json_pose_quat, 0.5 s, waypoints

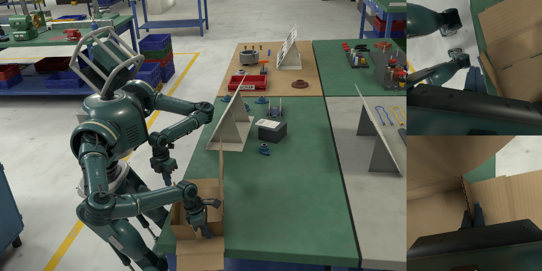R 460 -278 17, 29 6 -95, 20 -98 0, 2. L 236 -36 62, 7 2 -100, 91 -41 6, 0. Base. Camera 748 -1329 986, -23 86 -46, 97 21 -8
{"right": {"position": [0.460, -0.278, 0.017], "rotation": [0.015, -0.983, -0.100, -0.151], "gripper": 0.002}, "left": {"position": [0.236, -0.036, 0.062], "rotation": [0.012, 0.839, 0.542, 0.037], "gripper": 0.000}, "base": [0.000, 0.000, 0.000]}

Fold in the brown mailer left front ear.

{"right": {"position": [0.460, -0.278, 0.009], "rotation": [0.016, -0.983, -0.101, -0.150], "gripper": 0.000}, "left": {"position": [0.234, -0.035, 0.029], "rotation": [0.014, 0.834, 0.550, 0.033], "gripper": 0.005}}
